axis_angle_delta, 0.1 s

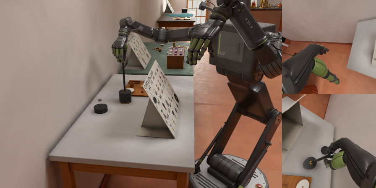R 490 -454 271, 0 1 -100, 86 52 0, 17, tips 15 31 124, 24 62 126, 6 63 125, -10 41 66, -22 39 60. L 551 214 435, 0 0 -100, -100 0 0, 96, tips 15 12 123, 21 -106 124, 4 -106 125, -13 -107 122, -28 -104 102. Base. Camera 1267 873 708, -52 -76 -40, -82 57 -3

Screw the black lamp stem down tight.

right position: -0.1 0.0 0.1; rotation: 0.10 0.12 0.99 0.5; gripper: 0.9; thumb: 0.0 0.4 0.0; index: 0.0 -0.7 0.0; middle: 0.0 -0.5 0.0; ring: 0.0 0.0 0.0; little: 0.0 0.0 0.0
left position: -0.1 0.0 0.1; rotation: -0.24 -0.96 0.11 0.1
base: 0.0 0.0 0.0
